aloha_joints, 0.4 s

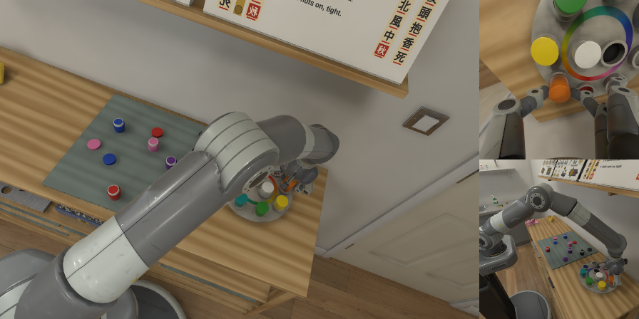R joints 34 54 1 75 -9 50 -114, 655 -380 76, 15 -3 -99, 43 90 3, 34, tips 0 -29 175, 30 101 174, 0 28 178, -30 99 175. Torso joints 806. Base. Camera 85 -201 926, 57 1 -82, 29 -94 19
[0.596, 0.943, 0.011, 1.308, -0.163, 0.872, -1.991, 0.22, 0.000, -0.029, 0.175, 0.030, 0.101, 0.174, 0.000, 0.028, 0.178, -0.030, 0.099, 0.175, 0.806, 0.000, 0.000, 0.000]

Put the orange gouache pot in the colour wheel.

[0.597, 0.958, 0.013, 1.306, -0.159, 0.857, -1.987, 0.13, 0.000, -0.016, 0.171, 0.030, 0.107, 0.170, 0.000, 0.008, 0.171, -0.030, 0.099, 0.175, 0.806, 0.000, 0.000, 0.000]
